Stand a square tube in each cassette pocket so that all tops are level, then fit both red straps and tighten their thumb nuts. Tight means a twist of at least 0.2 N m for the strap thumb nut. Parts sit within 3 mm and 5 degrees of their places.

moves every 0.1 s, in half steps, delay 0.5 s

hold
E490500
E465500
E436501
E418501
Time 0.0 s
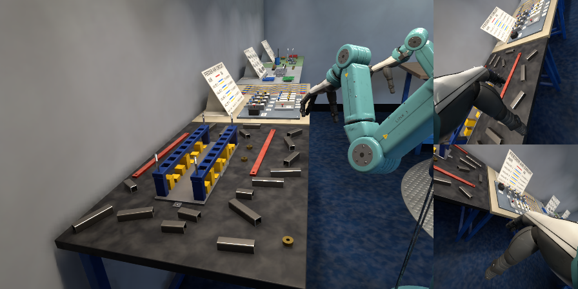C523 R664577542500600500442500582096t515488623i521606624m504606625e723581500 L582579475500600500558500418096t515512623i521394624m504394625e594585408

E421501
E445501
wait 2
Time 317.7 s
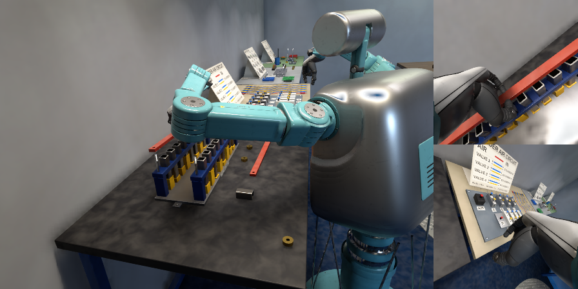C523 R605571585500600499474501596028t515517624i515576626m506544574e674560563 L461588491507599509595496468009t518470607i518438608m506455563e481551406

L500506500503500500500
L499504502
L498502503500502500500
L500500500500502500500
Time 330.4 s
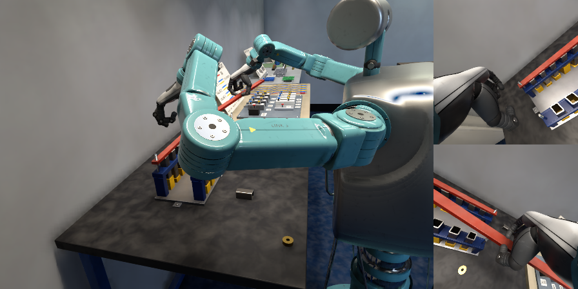C523 R518571534497600494418501557009t516530607i518562608m506545562e604550547 L467564428499600500597501475028t516483607i517424608m506456574e494547355

B491509533
B494506521
hold
hold
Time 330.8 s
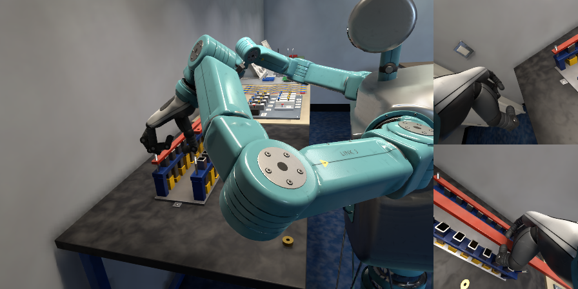C523 R497571495499600494407501537009t516530607i518562608m506545562e579550529 L472564380499600500600501498028t516483607i517424608m506456574e512547319

hold
hold
hold
hold
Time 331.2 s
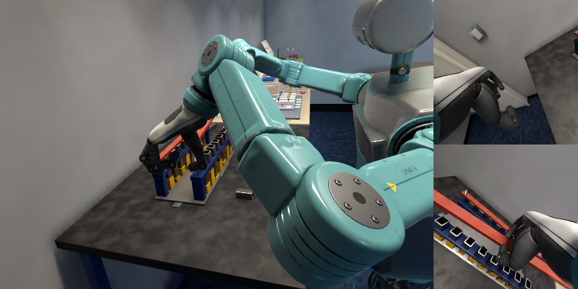C523 R491571479499600494404501529009t516530607i518562608m506545562e569550519 L477564362499600500600501507028t516483607i517424608m506456574e524547302

hold
R501518504
R504534507
R505546511500502500500
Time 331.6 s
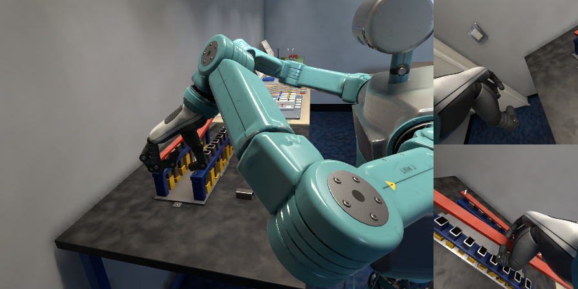C523 R492571479499600493404501529009t516530607i518562608m506545562e569550519 L477564363499600500600501507028t516483607i517424608m506456574e524547302

R505546509t501508495
R503540503
R501528502
R501516502
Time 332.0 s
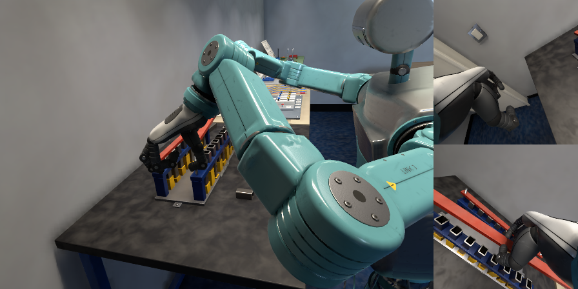C523 R492574480499600494404501529009t516530607i518562608m506545562e569551519 L477564363499600500600501507028t516483607i517424608m506456574e525547302

R500506500
hold
hold
hold
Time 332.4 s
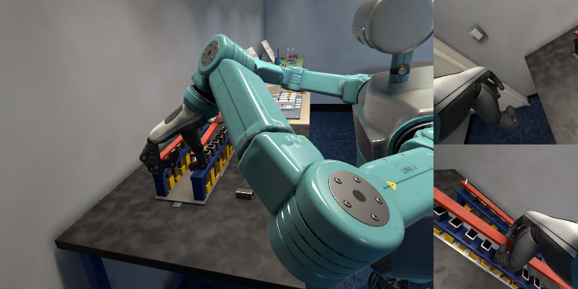C523 R493582481499600494404501530009t517530607i518562608m506545562e571556521 L477564363499600500600501507028t516483607i517424608m506456574e525547302

hold
hold
hold
hold
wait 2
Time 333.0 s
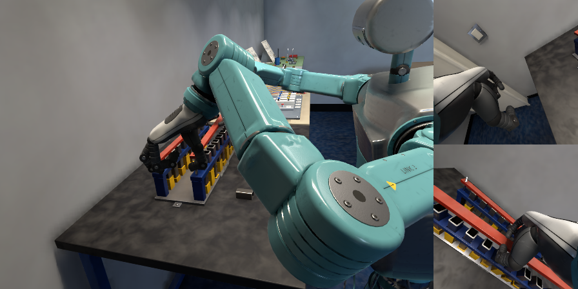C523 R492584481499600494404501530009t517530607i518562608m506545562e572557521 L477564363499600500600501507028t516483607i517424608m506456574e525547302

R500498500498502499500
R501498502496502499500
R499504502494500502500
R499512502494500502500
R498510501496500501500
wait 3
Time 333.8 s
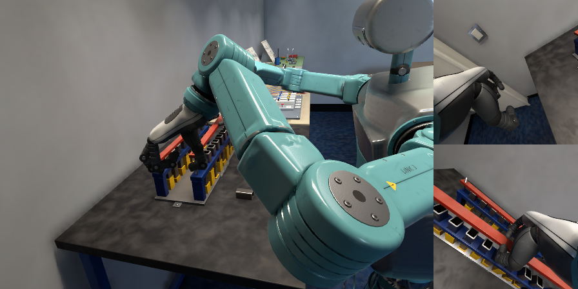C523 R492584481499600491405502530009t517530607i518562608m506545562e572557522 L477564363499600500600501507028t516483607i517424608m506456574e525547302

hold
hold
hold
R500498500499500498500
hold
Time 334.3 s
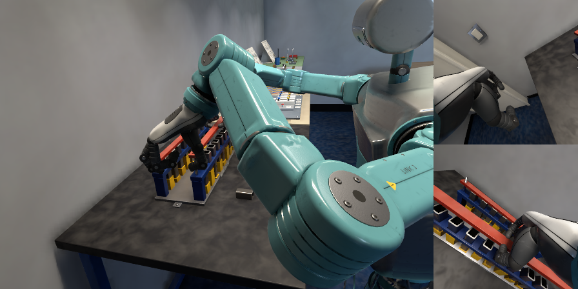C523 R492586481498599489405502530009t517530607i518562608m506545562e573558522 L477564363499600500600501507028t516483607i517424608m506456574e525547302

R500502500
R500504500
R501504502502500499500
R501502504
R498502501
R497502497
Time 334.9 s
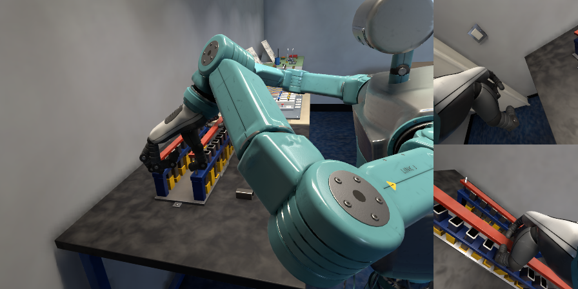C523 R492585481499599489405502530009t517530607i518562608m506545562e572558522 L477564363499600500600501507028t516483607i517424608m506456574e525547302

R499502498
R502500501
R502500501500498500500
R501502496
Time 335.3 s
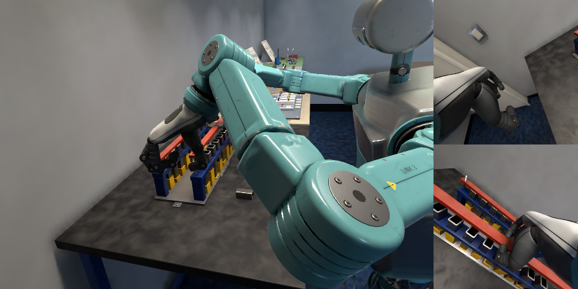C523 R492586482499599490405502530009t517530607i518562608m506545562e573558522 L477564363499600500600501507028t516483607i517424608m506456574e525547302

hold
R500502500
hold
hold
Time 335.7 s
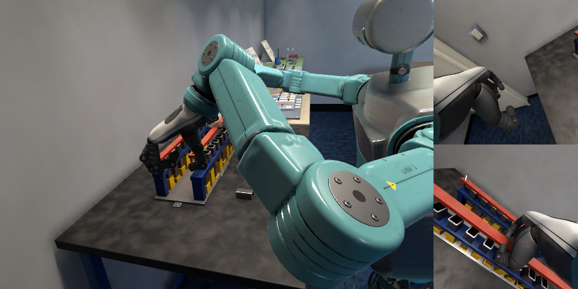C523 R492587482499599490405502530009t517530607i518562608m506545562e572558522 L477564363499600500600501507028t516483607i517424608m506456574e525547302

hold
hold
hold
R500494500499502498500
R500488500
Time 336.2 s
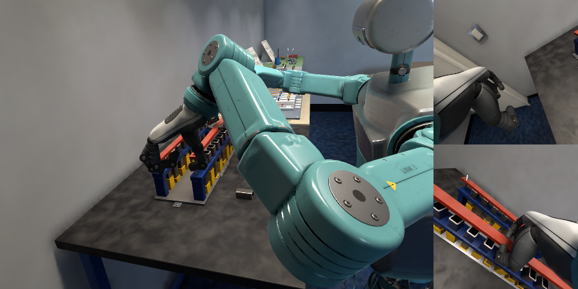C523 R492587481499599490404502529009t517530607i518562608m506545562e573559522 L477564363499600500600501507028t516483607i517424608m506456574e525547302

R498488501501500498500
hold
R500496500
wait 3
R500500500
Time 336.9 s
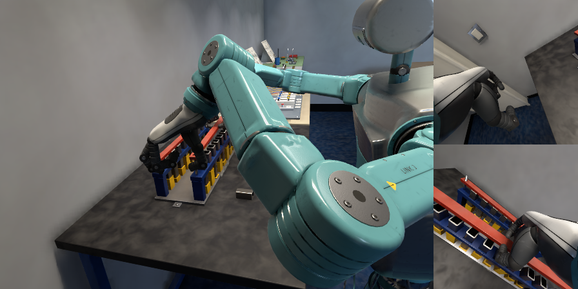C523 R492586482500599490405504530009t517530607i518562608m506545562e572558522 L477564363499600500600501507028t516483607i517424608m506456574e525547302

hold
hold
R500494500
R500492500499500498500
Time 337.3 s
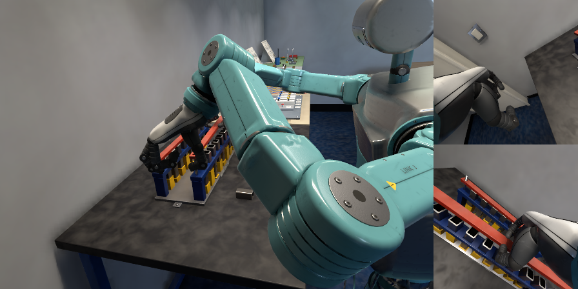C523 R492585482501600490405504530009t517530607i518562608m506545562e572557521 L477564363499600500600501507028t516483607i517424608m506456574e525547302

R500496500498500499500
R500504500496500501500
hold
hold
hold
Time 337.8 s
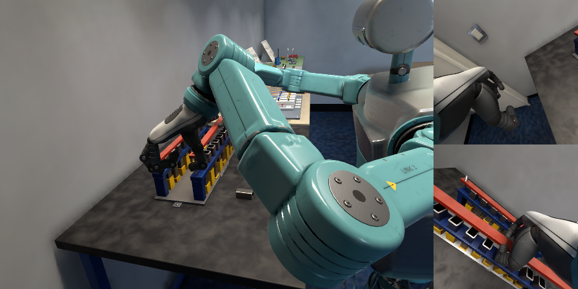C523 R492585482501600490405504530009t517530607i518562608m506545562e572557521 L477564363499600500600501507028t516483607i517424608m506456574e525547302

R500500500
hold
hold
hold
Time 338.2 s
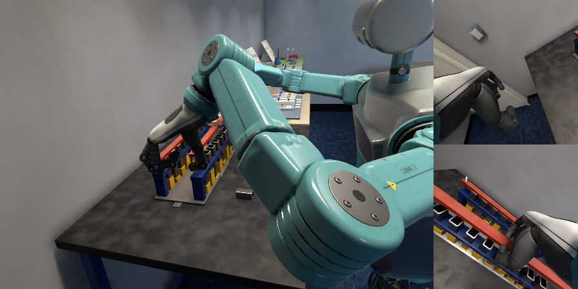C523 R492585482501599488405504530009t517530607i518562608m506545562e572558522 L477564363499600500600501507028t516483607i517424608m506456574e525547302

R502498499499500498500
R502500499501500498500
hold
R500502500
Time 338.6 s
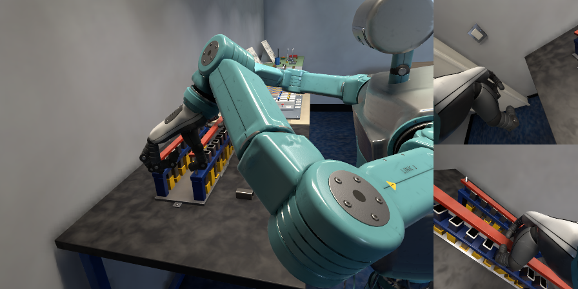C523 R492585482501599488405504530009t517530607i518562608m506545562e572558522 L477564363499600500600501507028t516483607i517424608m506456574e525547302

R501504502
Rt499507496
R500502500502502499500
R497500497
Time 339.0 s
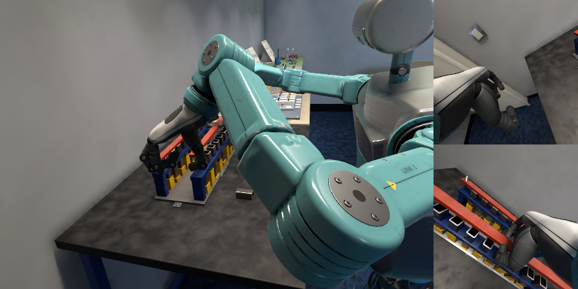C523 R492586482502599489405505530009t517530607i518562608m506545562e572558522 L477564363499600500600501507028t516483607i517424608m506456574e525547302

R499500498
R502502501
R504502501500498500500
R501502496
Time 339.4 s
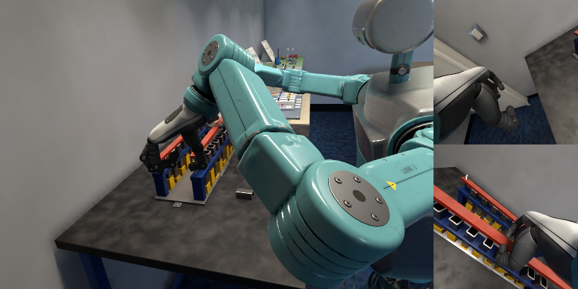C523 R492586482502599489405505530009t517530607i518562608m506545562e572558522 L477564363499600500600501507028t516483607i517424608m506456574e525547302

R499502496
R498502501
hold
hold
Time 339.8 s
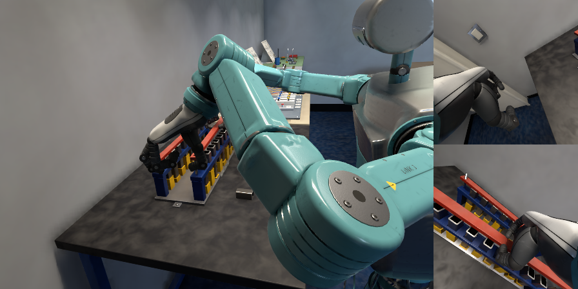C523 R492587482502599490405505531009t517530607i518562608m506545562e572558521 L477564363499600500600501507028t516483607i517424608m506456574e525547302

hold
hold
hold
R502502501499502498500
